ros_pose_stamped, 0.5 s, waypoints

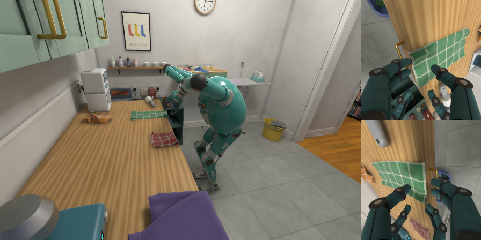R 427 -32 927, 57 12 -81, -82 10 -56, 40, tips 0 -29 146, 12 28 147, -12 28 147. L 449 49 929, 54 -18 -82, 78 -25 57, 41, tips 0 30 146, 12 -28 146, -12 -28 146. Base. Camera 673 1208 1433, -24 -86 -44, -97 25 3
right_pose: {position: {x: 0.4265, y: -0.0322, z: 0.9270}, orientation: {x: -0.652, y: 0.693, z: -0.158, w: 0.264}}
right_gripper: {position: 0.0405}
right_thumb: {thumb_x: 0.0000, thumb_y: -0.0294, thumb_z: 0.1455}
right_index: {index_x: 0.0115, index_y: 0.0280, index_z: 0.1469}
right_middle: {middle_x: -0.0115, middle_y: 0.0284, middle_z: 0.1467}
left_pose: {position: {x: 0.4488, y: 0.0494, z: 0.9291}, orientation: {x: 0.773, y: 0.561, z: 0.173, w: 0.241}}
left_gripper: {position: 0.0409}
left_thumb: {thumb_x: 0.0000, thumb_y: 0.0296, thumb_z: 0.1456}
left_index: {index_x: 0.0115, index_y: -0.0283, index_z: 0.1463}
left_middle: {middle_x: -0.0115, middle_y: -0.0284, middle_z: 0.1462}
base: {forward: 0.0000, left: 0.0000, turn_left: 0.000}

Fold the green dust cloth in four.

right_pose: {position: {x: 0.4458, y: -0.0402, z: 0.8973}, orientation: {x: -0.713, y: 0.610, z: -0.191, w: 0.287}}
right_gripper: {position: 0.0408}
right_thumb: {thumb_x: 0.0000, thumb_y: -0.0297, thumb_z: 0.1456}
right_index: {index_x: 0.0115, index_y: 0.0275, index_z: 0.1465}
right_middle: {middle_x: -0.0115, middle_y: 0.0284, middle_z: 0.1464}
left_pose: {position: {x: 0.4471, y: 0.0422, z: 0.8961}, orientation: {x: 0.716, y: 0.607, z: 0.188, w: 0.289}}
left_gripper: {position: 0.0415}
left_thumb: {thumb_x: 0.0000, thumb_y: 0.0299, thumb_z: 0.1456}
left_index: {index_x: 0.0115, index_y: -0.0283, index_z: 0.1467}
left_middle: {middle_x: -0.0115, middle_y: -0.0291, middle_z: 0.1463}
